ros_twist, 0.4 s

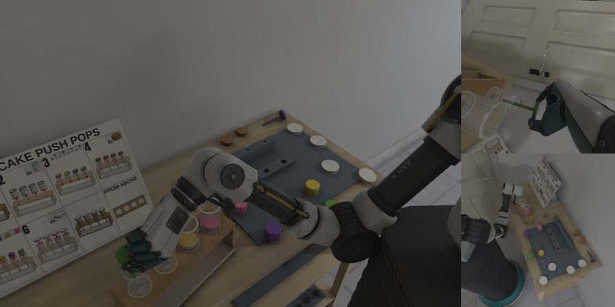R 618 -90 229, 83 0 -55, 0 100 1, 23, tips 15 20 124, 15 72 125, 7 45 63, -10 42 56, -22 41 51. Base. Camera 446 299 803, -3 -76 -65, -100 3 1

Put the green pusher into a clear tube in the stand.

twist: {linear: {x: 0.001, y: -0.001, z: -0.013}, angular: {x: 0.00, y: 0.00, z: 0.00}}
gripper: {position: 0.008}
thumb: {thumb_x: 0.000, thumb_y: 0.000, thumb_z: 0.000}
index: {index_x: 0.000, index_y: 0.000, index_z: 0.000}
middle: {middle_x: 0.000, middle_y: 0.000, middle_z: 0.000}
ring: {ring_x: 0.000, ring_y: 0.000, ring_z: 0.000}
little: {little_x: 0.000, little_y: 0.000, little_z: 0.000}
cmd_vel: {linear: {x: 0.000, y: 0.000}, angular: {z: 0.000}}
